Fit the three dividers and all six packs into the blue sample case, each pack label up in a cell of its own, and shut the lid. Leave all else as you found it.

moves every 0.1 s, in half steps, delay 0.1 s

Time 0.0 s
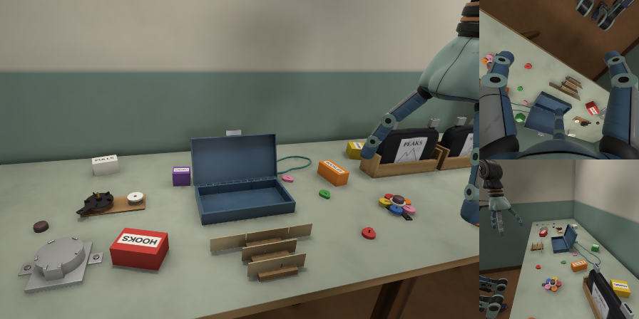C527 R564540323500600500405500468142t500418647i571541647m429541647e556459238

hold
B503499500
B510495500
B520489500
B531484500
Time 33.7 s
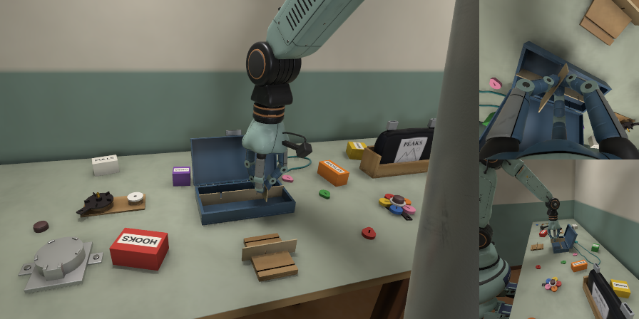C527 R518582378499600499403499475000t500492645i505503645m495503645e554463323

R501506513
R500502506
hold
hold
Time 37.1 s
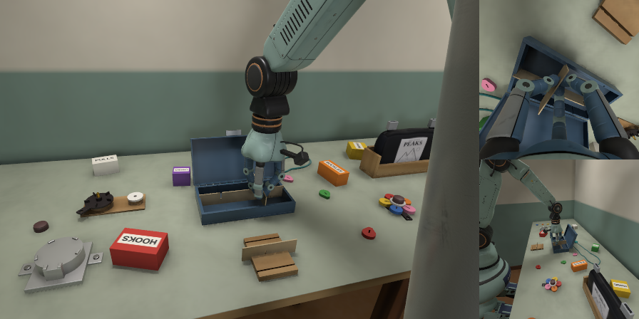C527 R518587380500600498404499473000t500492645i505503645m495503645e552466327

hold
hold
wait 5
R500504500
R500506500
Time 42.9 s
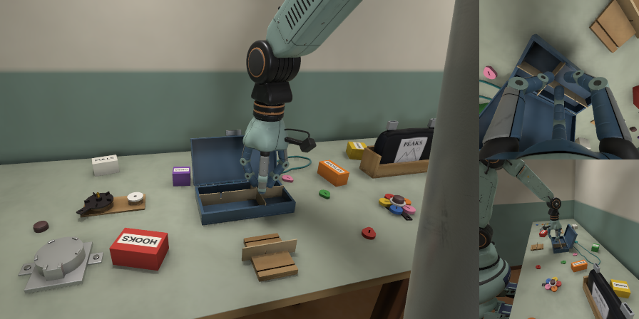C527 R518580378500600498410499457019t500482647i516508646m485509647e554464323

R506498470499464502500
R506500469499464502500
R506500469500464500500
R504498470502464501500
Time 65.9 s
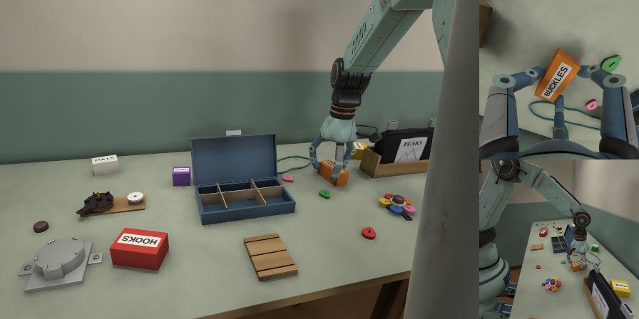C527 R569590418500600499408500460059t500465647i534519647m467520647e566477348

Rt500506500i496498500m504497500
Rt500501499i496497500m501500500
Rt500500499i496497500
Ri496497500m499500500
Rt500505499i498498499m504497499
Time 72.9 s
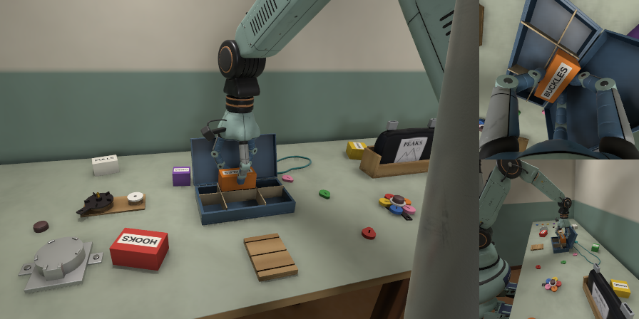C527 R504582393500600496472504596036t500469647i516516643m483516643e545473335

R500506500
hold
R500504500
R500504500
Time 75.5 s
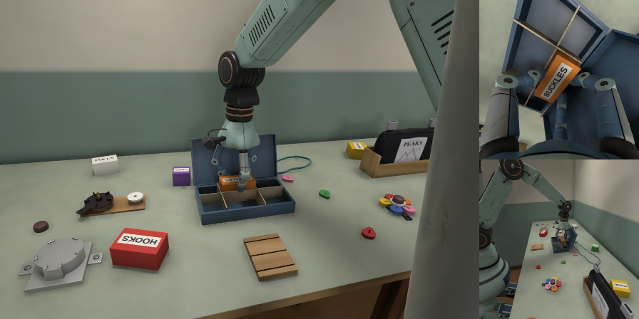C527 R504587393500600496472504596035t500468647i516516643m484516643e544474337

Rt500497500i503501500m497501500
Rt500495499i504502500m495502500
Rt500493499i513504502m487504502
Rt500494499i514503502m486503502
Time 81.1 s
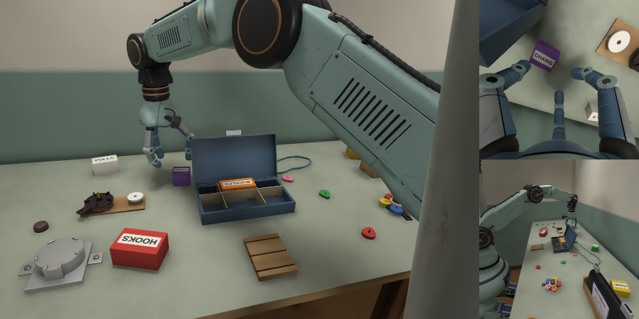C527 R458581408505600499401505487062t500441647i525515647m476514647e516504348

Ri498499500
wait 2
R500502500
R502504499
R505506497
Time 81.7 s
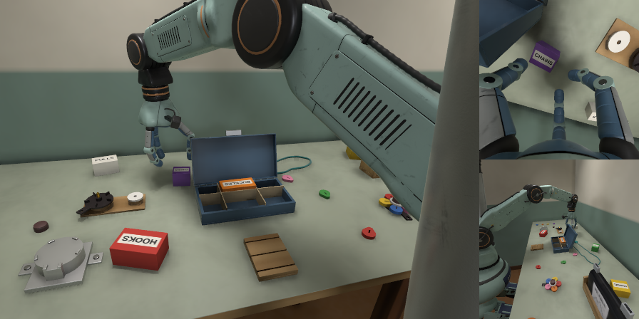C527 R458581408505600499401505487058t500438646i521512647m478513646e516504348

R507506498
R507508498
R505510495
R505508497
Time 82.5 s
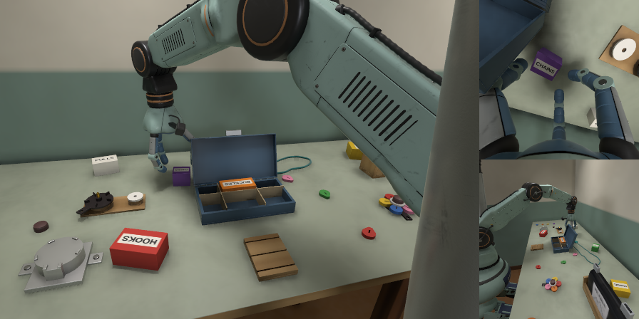C527 R461585406505600499401505487058t500438646i521512647m478513646e518501348

R505508497
R505510497
R505512497
R502512499
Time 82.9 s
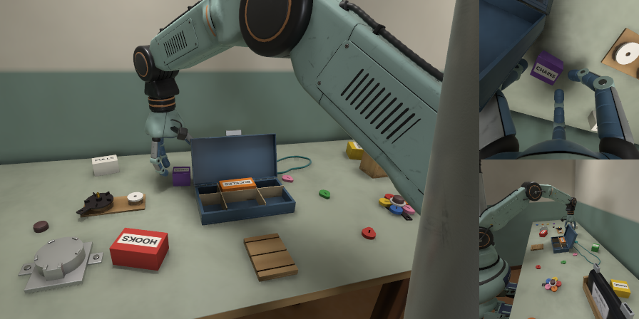C527 R462587406505600500401505487058t500438646i521512647m478513646e519500347

R502510499
R502510499
R501510498
R501510498
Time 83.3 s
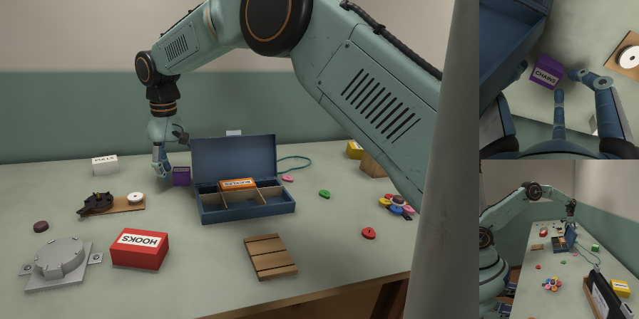C527 R463589405505600500401505487058t500438646i521512647m478513646e519500347

R500508500
hold
R500502500
hold
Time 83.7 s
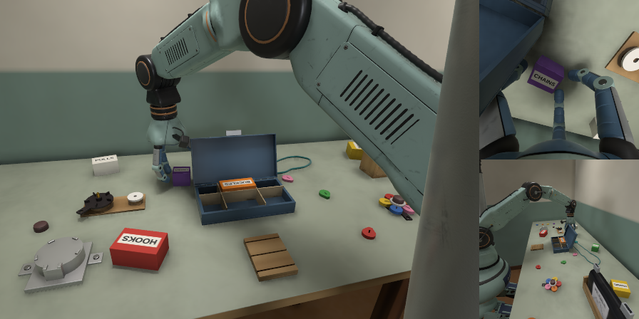C527 R463591405505600500401505487058t500438646i521512647m478513646e519501348

hold
Rt500511500i497498500m503498500
Rt500512501i497498501m503498501
Rt500512500
Rt500511500i497498501m503498501
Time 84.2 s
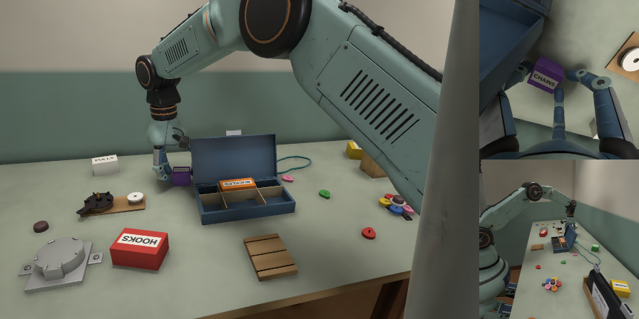C527 R463591405505600500401505487049t500448647i519511647m480511647e519501348

Rt500511499i497498500m503498500
Rt500510500m503498501
Rt500510499i497498500
Rt500511498
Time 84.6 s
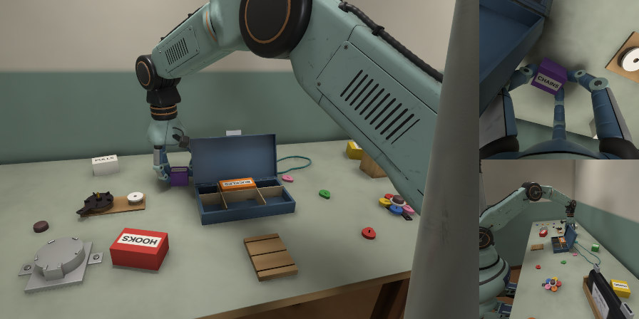C527 R463591405505600500401505487042t500455647i518511648m482511648e519500348

Rt500511498i497496500m502496500
Rm502495500
Ri498495499m501494500
R500502500
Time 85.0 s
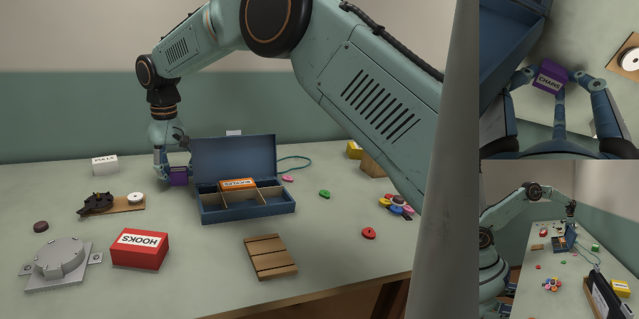C527 R463591405505600500401505487041t500457647i517512650m482512650e519500348

hold
R500498500
R500494500
R496486499
R492480498
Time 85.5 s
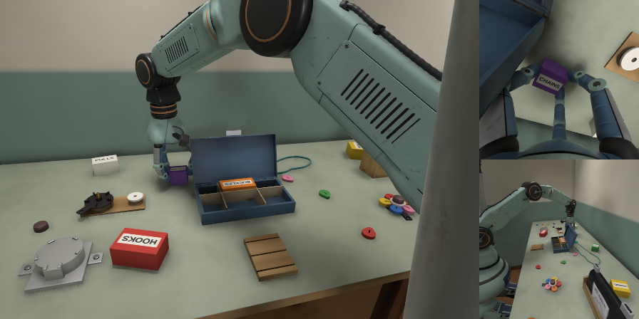C527 R463590405505600500401505487041t500457647i517513650m482512651e519500347

R486474498
R480470497
R469468492
R460470487
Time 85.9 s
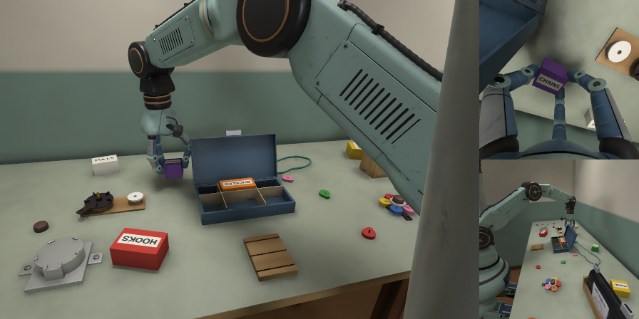C527 R459584404505600500401505487041t500457647i517513650m482512651e518500347

R451474483
R449482480
R464490486
R489498495
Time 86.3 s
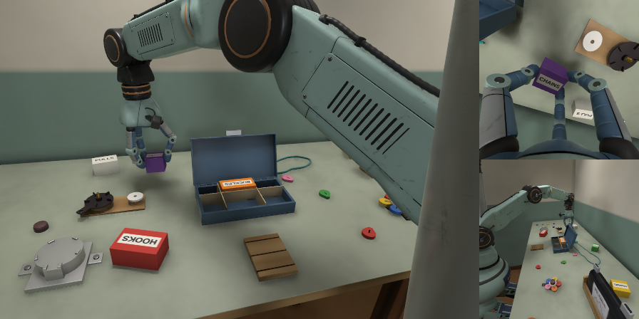C527 R449579401505600500401505487041t500457647i517513650m482512651e511506345

hold
hold
R503498488500498500500
R507496475
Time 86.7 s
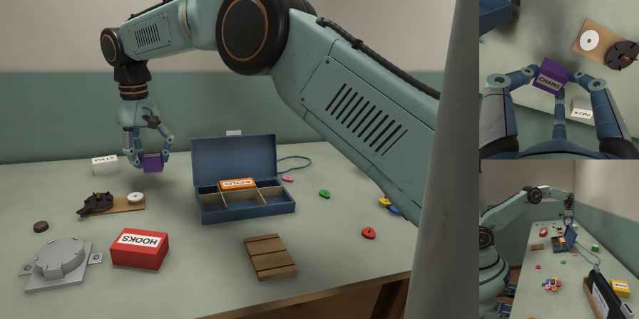C527 R449579400505600500401505487041t500457647i517513650m482512651e512504344

R513494460501496502500
R518496447501496502500
R521494437499494502500
R521492435499494502500
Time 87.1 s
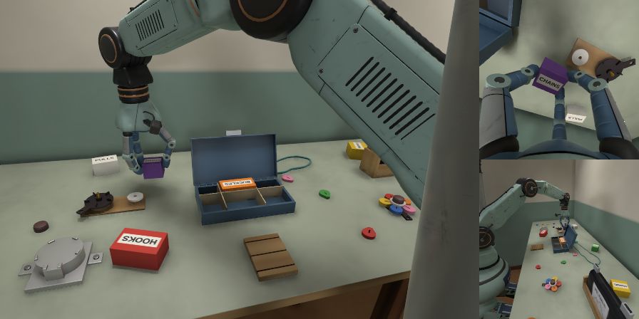C527 R452578391504600501401504484041t500457647i517513650m482512651e516495340

R525494438499494502500
R532496442499494504500
R545496456499496504500
R557496472499496502500
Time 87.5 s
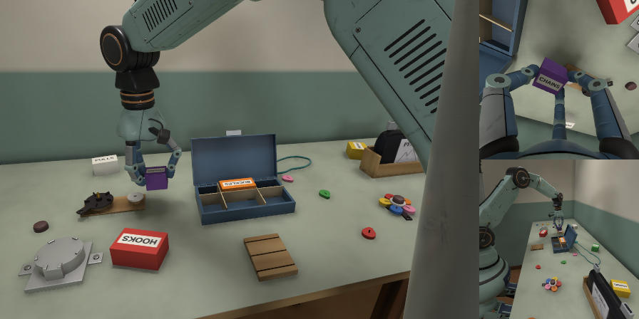C527 R458577377501600502402501480041t500457647i517513650m482512651e523483332

R564500492499494502500
R566502507499494502500
R568502518501494502500
R565504521501494502500
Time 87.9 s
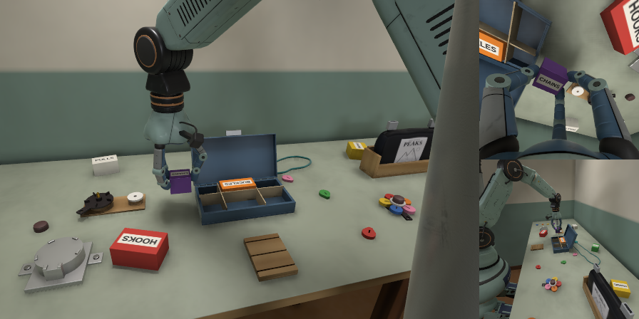C527 R472577377499600502403499476041t500457647i517513650m482512651e533474329

R555510525
R546514529500496500500
R531516525500496500500
R516512519502496501500
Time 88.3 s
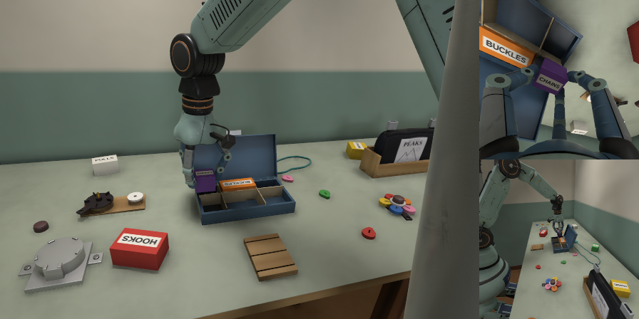C527 R484580383497600502404498472041t500457647i517513650m482512651e539472330

R506506510
R501502502500500500500
R500500500
hold
hold
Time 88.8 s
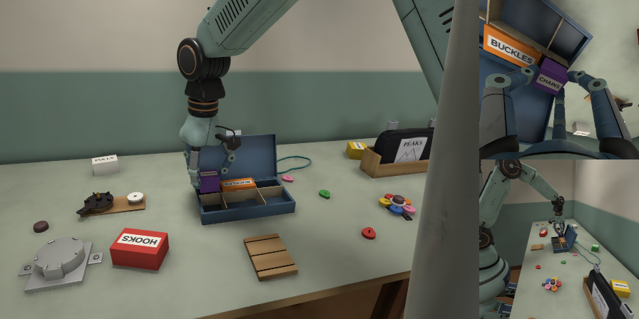C527 R485581384497600503404497471041t500457647i517513650m482512651e539472331

R500500500
R499502502
R499502502500502500500
R499504502
R500504500
R500504500
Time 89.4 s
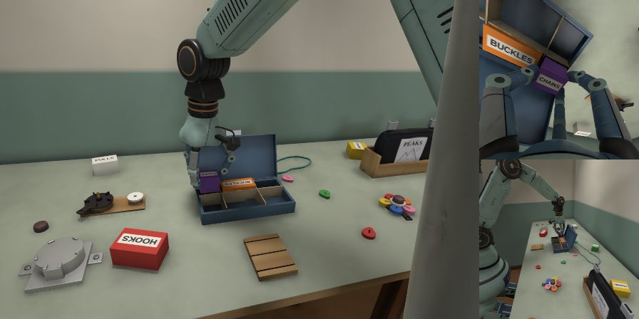C527 R485582384497600503404497472041t500457647i517513650m482512651e539473331

R500504500
R502504499
R501504498
R500504500
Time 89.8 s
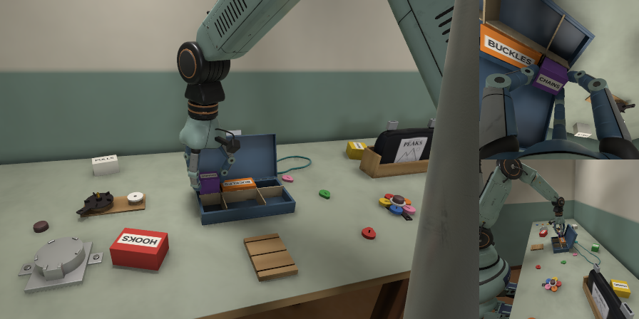C527 R485583384497600503404497472041t500457647i517513650m482512651e539473332

R500504500
R500504500
R500504500
R500504500
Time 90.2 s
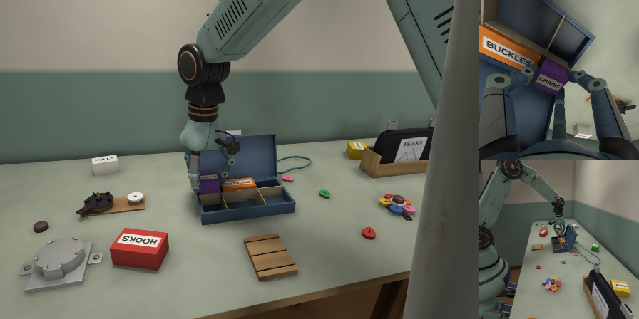C527 R485584384497600503404497472041t500457647i517513650m482512651e539473332

R500506500
R500508500
R500500500
Rt500506499
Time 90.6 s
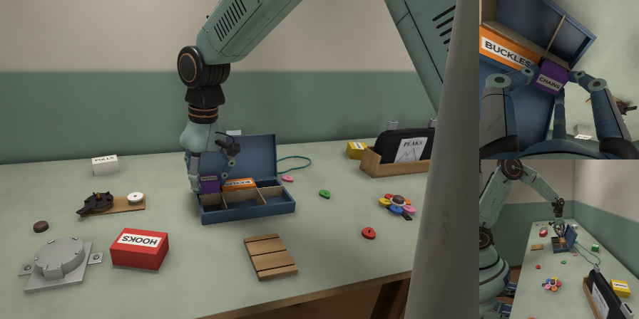C527 R485584384497600503404498472041t500457647i517513650m482512651e538473332

hold
hold
Rt500507499
hold
hold
hold
R500502500
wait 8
R498500499
hold
hold
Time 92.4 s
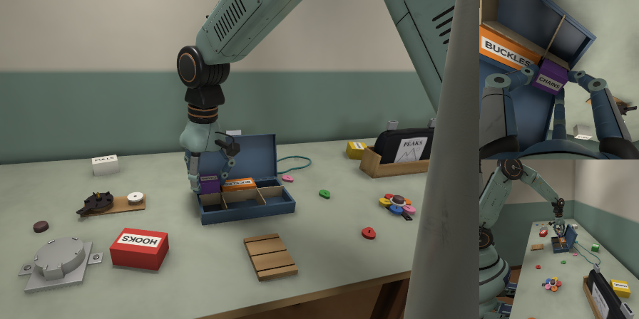C527 R485584384497600503404498472041t500457647i517513649m482512651e538473332

hold
Rt500489500i503502500m497502500
Rt500488500i504502500m496502500
Rt500488500
Rt500488499i502501500m498501500
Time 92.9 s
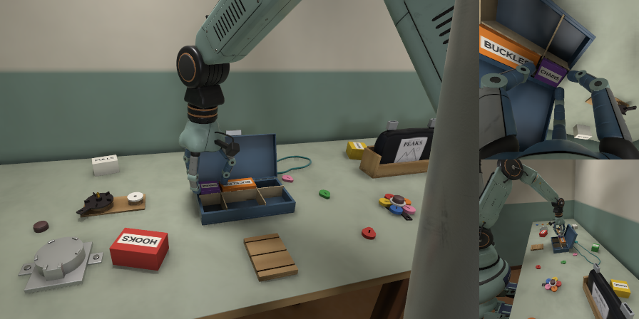C527 R484584384497600503404498472053t500446647i520514649m479513651e538473332

Rt500491499i499500500m501500500
Rt500498500i499499500
Rt500506500i501499499m498501499
Rt500508500i504500499m497501499
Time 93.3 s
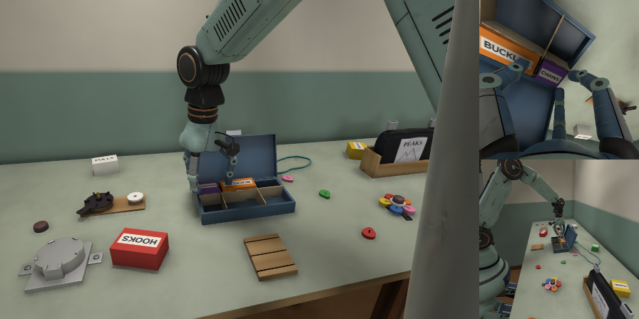C527 R485584384497600503404497472056t500441646i520514649m479513650e538473332

Rt500506500
Rm497501499
Ri502500499m497501499
Ri501500499
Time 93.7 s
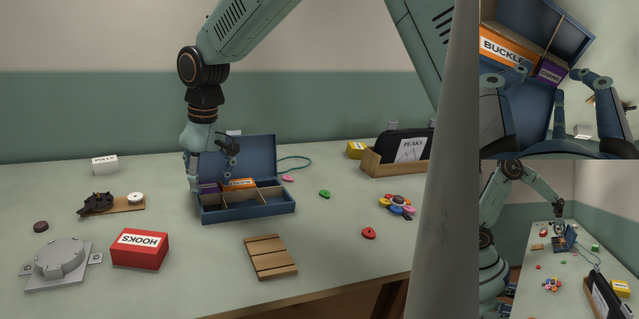C527 R485584384497600503404497472056t500447646i523514648m476514649e538473332

Ri500500499m500500499
R500496500i499500499m501499499
R501490498
R501484496m502499498
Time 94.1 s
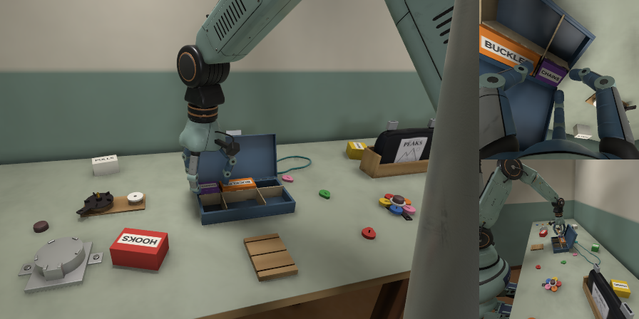C527 R485584384497600503404497472056t500447646i523514647m475514648e538473332

R500480492
R499476489500504500500
R495478486500508500500
R492482483500518500500
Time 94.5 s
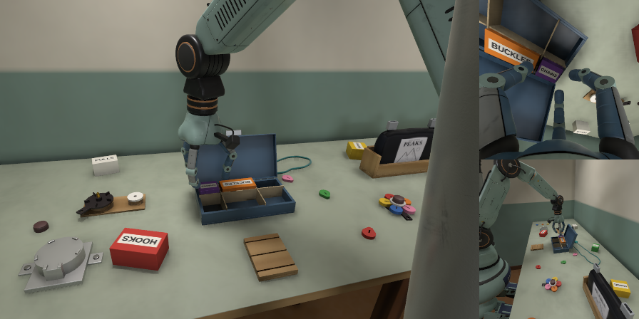C527 R484579382496600503403497474054t500447646i523514647m477513646e540471330

R491484481498530499500
R489486479498536499500
R489490479498536499500
R489490479498536501500
